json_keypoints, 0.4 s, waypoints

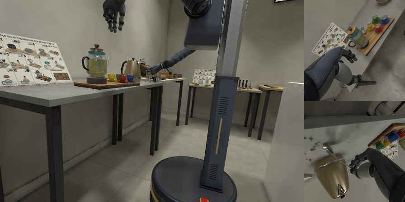R 511 -413 908, 93 -36 -4, 26 73 -64, 0, tips 14 42 124, 24 53 125, 7 53 125, -10 43 56, -22 42 51. L 382 345 1096, 0 0 -100, -86 51 0, 46, tips 15 -16 124, 24 -77 125, 6 -78 126, -10 -40 66, -22 -39 60. Base. Camera -29 1023 931, 31 -93 -19, -94 -33 7
{"right": {"points": [399.4, -370.1, 912.0, 508.6, -420.7, 913.9, 513.8, -406.2, 901.2], "thumb": [14.5, 41.6, 124.5], "index": [24.2, 53.2, 125.1], "middle": [7.1, 53.2, 125.2], "ring": [-10.0, 43.1, 56.2], "little": [-21.8, 41.7, 50.7]}, "left": {"points": [382.0, 344.8, 1216.3, 353.2, 362.0, 1096.4, 410.1, 328.0, 1096.2], "thumb": [14.9, -16.1, 124.5], "index": [23.7, -77.1, 125.3], "middle": [6.5, -77.6, 125.5], "ring": [-9.7, -40.3, 65.8], "little": [-21.5, -38.7, 59.6]}, "base": [0.0, 0.0, 0.000]}

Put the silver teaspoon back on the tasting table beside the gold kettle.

{"right": {"points": [399.5, -368.7, 907.3, 508.3, -420.3, 909.4, 513.5, -405.9, 896.5], "thumb": [15.8, 56.6, 118.7], "index": [22.3, 45.8, 122.3], "middle": [6.0, 45.6, 121.4], "ring": [-10.1, 43.3, 56.1], "little": [-21.4, 41.7, 50.6]}, "left": {"points": [381.9, 344.7, 1216.3, 353.3, 361.7, 1096.4, 409.9, 327.9, 1096.2], "thumb": [15.4, -16.1, 124.5], "index": [23.6, -76.8, 125.2], "ring": [-9.7, -40.3, 65.9], "little": [-20.8, -39.2, 59.8]}}
